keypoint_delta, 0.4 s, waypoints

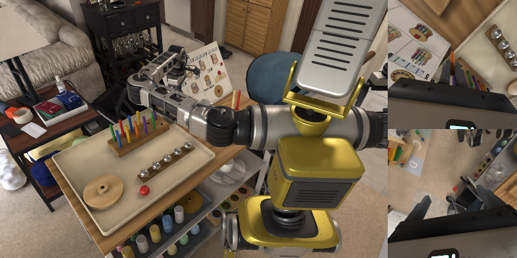R 664 564 760, 0 100 0, -100 0 3, 110. L -70 678 974, -1 100 0, -30 0 -95, 11. Base. Camera 858, 0 67 74, 100 0 0

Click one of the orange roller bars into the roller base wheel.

R500500500 L655508546504500511497500490 B500500500
